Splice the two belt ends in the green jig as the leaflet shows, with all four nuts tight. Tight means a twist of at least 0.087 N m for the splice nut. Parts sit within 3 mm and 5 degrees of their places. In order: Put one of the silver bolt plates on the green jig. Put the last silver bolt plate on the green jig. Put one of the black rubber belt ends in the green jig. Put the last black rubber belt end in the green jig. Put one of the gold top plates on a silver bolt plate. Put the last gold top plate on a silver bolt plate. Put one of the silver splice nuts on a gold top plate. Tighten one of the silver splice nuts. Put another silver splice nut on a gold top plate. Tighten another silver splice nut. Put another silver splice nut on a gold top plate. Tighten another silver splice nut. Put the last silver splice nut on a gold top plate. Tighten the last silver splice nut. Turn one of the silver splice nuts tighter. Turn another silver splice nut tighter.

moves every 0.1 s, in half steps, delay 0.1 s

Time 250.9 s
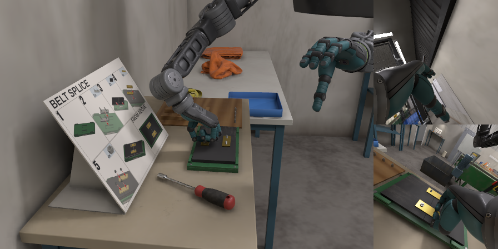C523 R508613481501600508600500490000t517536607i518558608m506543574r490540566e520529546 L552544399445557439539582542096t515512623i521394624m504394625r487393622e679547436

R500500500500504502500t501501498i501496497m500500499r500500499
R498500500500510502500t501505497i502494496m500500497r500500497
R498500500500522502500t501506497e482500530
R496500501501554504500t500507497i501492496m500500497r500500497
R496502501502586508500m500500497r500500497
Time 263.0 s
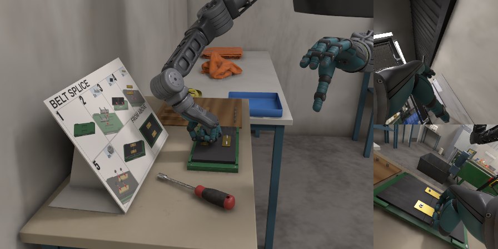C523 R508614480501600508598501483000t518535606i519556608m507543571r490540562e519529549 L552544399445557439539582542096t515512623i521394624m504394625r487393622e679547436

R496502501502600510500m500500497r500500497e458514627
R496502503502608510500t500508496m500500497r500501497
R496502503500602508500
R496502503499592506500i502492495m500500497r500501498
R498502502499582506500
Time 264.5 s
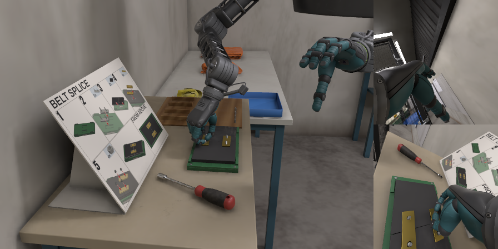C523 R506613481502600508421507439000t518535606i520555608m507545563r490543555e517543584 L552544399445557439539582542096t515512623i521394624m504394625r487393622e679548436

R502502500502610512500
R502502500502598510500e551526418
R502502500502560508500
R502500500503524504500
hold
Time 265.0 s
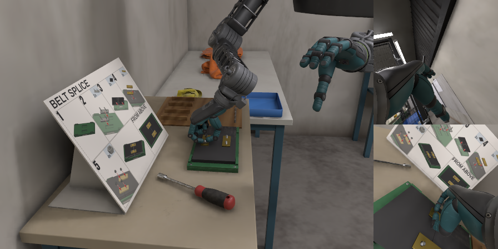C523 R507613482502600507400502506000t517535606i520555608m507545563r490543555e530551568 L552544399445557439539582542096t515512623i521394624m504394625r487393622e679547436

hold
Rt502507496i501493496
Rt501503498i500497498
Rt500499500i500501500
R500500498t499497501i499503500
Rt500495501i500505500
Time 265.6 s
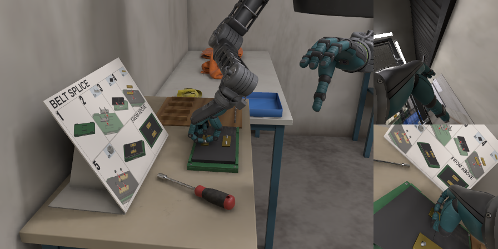C523 R507613482502600508400501508000t517535606i520555608m507545563r490543555e530551567 L552544399445557439539582542096t515512623i521394624m504394625r487393622e679547436

Rt500495500i499509500m500499504r500499503
R500500500m500499506r500497506
Ri498504500m500500506r500498508
Rm499500506
R500498500m499499505r500500504
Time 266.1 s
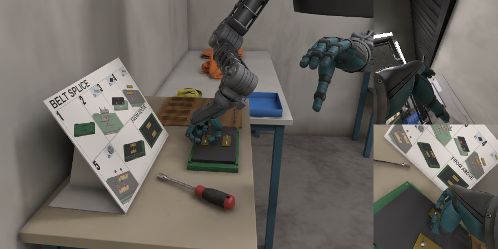C523 R507613482502600508400501508010t517529606i519564608m507544567r490541560e530551567 L552544399445557439539582542096t515512623i521394624m504394625r487393622e679547436

R500494500m500499504r500500503
R503484504m500500502
R506474507m500500502
R515466525498500500500m500500501
R528464545496502501500
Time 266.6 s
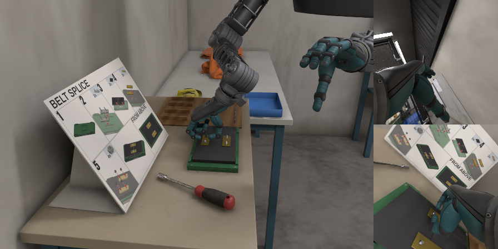C523 R507610482502600508400501508010t517529606i518565608m506544574r490540566e529551568 L552544399445557439539582542096t515512623i521394624m504394625r487393622e679547436

R543472571496504501500
R557484589496504501500e501510586
R565496601494504501500e505510597
R566504605494506501500e512508600
R563514600496506501500e519506592
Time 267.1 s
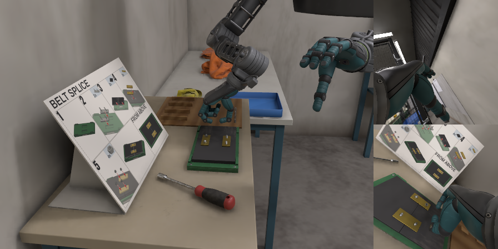C523 R518604500501600503401500511010t517529606i518565608m506543574r490540566e529553587 L552544399445557439539582542096t515512623i521394624m504394625r487393622e679547436

R557520589496504501500e521500582
R544522569496504501500e517498564
R530518547
R515510524
R506504509
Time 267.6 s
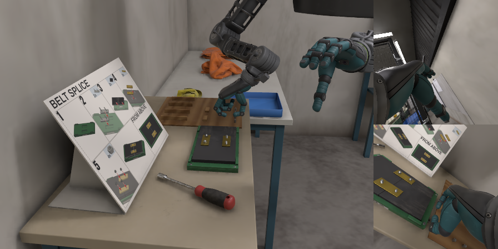C523 R530608519500600499401500514010t517529606i518565608m506543574r490540566e533554605 L552544399445557439539582542096t515512623i521394624m504394625r487393622e679548436

hold
hold
Re509504502
R500500498e530516508
R502500498e554528514
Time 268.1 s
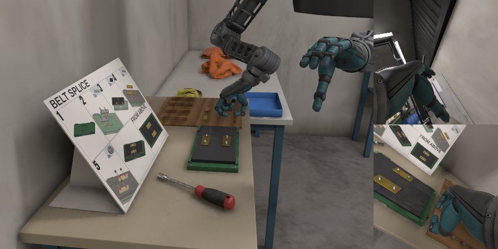C523 R531609521500600499401500514010t517529606i518565608m506543574r490540566e534554607 L552544399445557439539582542096t515512623i521394624m504394625r487393622e679548436

R502500498498500500500e566534515
R502500498498500500500e572532512
R500500498e575530509
Re580528504
R500500498e582526502
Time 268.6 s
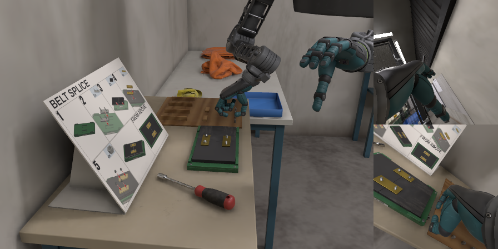C523 R531609521500600499401500515010t517529606i518565608m506543574r490540566e550561609 L552544399445557439539582542096t515512623i521394624m504394625r487393622e679547436

R502498498e585524497
Re584520493
Re560512494
hold
hold
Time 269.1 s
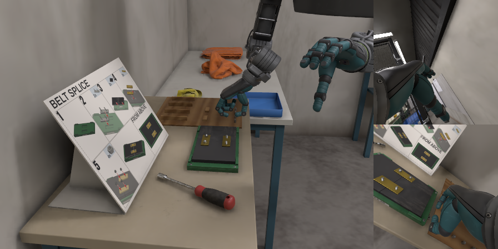C523 R531609521500600499401501515010t517529606i518565608m506543574r490540566e569566608 L552544399445557439539582542096t515512623i521394624m504394625r487393622e679547436

hold
hold
R498512500i500499499
R498524502t500503499i500497498m500500499r500500499
R499538506t500501500i500499499m500500501r500499500
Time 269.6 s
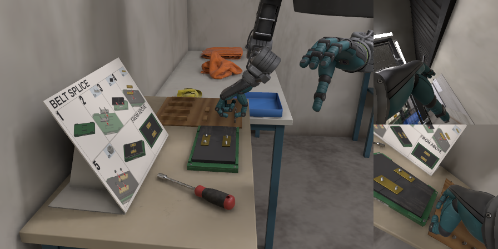C523 R531610521500600500401500515010t517529606i518564608m506543574r490540566e570566608 L552544399445557439539582542096t515512623i521394624m504394625r487393622e679547436

R501546506t500503499i500497499m500500499r500500499
R501544504t501505499i501495499m500500497r500500497
R500534502t501507498i501493498
R500522500t500498501i500501501m500500502r500500501
R500514500t499496502m500500502r500500503
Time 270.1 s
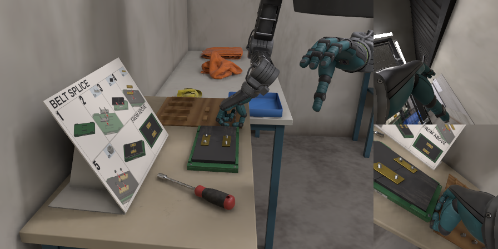C523 R531620522500600500401500515000t518536604i519558606m506543571r490540563e571566609 L552544399445557439539582542096t515512623i521394624m504394625r487393622e679547436

Rm500500502
R500502500t500499501m500500501
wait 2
Rt500505500i500496501
hold
Ri500495500
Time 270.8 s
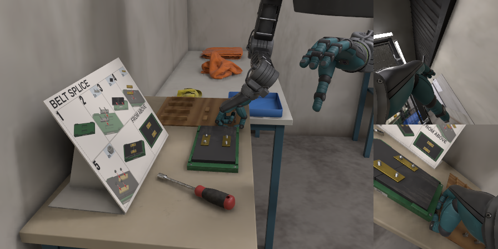C523 R531621522500600500401500515005t517533607i518562608m506543574r490540566e571566609 L552544399445557439539582542096t515512623i521394624m504394625r487393622e679547436

Ri501494500
Rt500497499i500499499
Rt501499498i501498498m500500499r500500499
Rt501502497i501497497m500500497r500500497
Rt501504498i501496498
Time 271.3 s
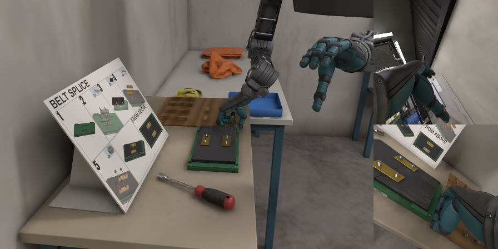C523 R531621522500600500401500515001t518534606i519557608m506543574r490540566e571566609 L552544399445557439539582542096t515512623i521394624m504394625r487393622e679547436

Rt500502499i500497499m500500497r500500497
Rt500501500i500498500m500500497r500500497
Rm500500497
Rr500501498
R500500500
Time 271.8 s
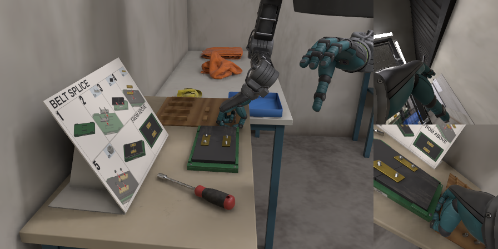C523 R531621522500600499401500515000t518535606i519556607m507543569r490540561e571566609 L552544399445557439539582542096t515512623i521394624m504394625r487393622e679547436

R500496500
R500488500
R500476500
R500464500t500502499i500498499
R502454500
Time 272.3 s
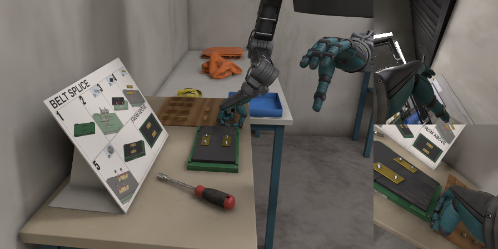C523 R531619522500600500401500515000t518535606i519555608m507543568r490541560e571566609 L552544399445557439539582542096t515512623i521394624m504394625r487393622e679547436

R502454500
R500462500e490500500
R500476500
hold
hold
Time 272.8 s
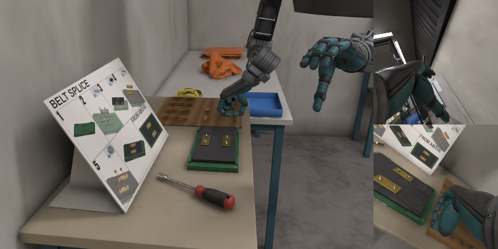C523 R531609522500600499401500515000t518535606i519555608m507543568r490541560e570566610 L552544399445557439539582542096t515512623i521394624m504394625r487393622e679548436

R500500498
hold
hold
Rt500503499i500497499m500501499
R500500500500494500500r500500499
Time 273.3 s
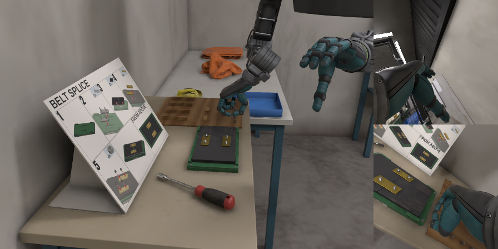C523 R531609522500600500401500515000t518535606i519555608m507543568r490541560e570566609 L552544399445557439539582542096t515512623i521394624m504394625r487393622e679548436

R499498496500486500500
R498498492502470500500i501496498m500500499
R499496486502452500500t500504499
R499496484502436500500m500500499
R498496482502428500500r500501499e436468546
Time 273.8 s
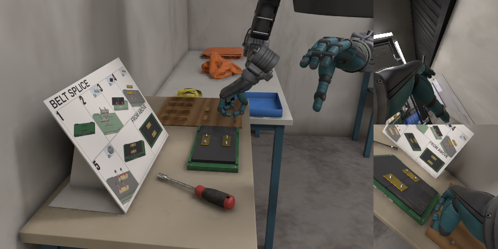C523 R531608520500600500400500495000t518535606i519555608m507544567r490541559e566565613 L552544399445557439539582542096t515512623i521394624m504394625r487393622e679548436

R498496480502422500500t501505498m500500499e427462543
R496496478502422498500t500504498i500497499m500501498r500501498e424458538
R498496478502420498500t500503499m500501498r500501498
R496496482500434498500t500503501i500499501m500499509r500498508
R498498490500464498500
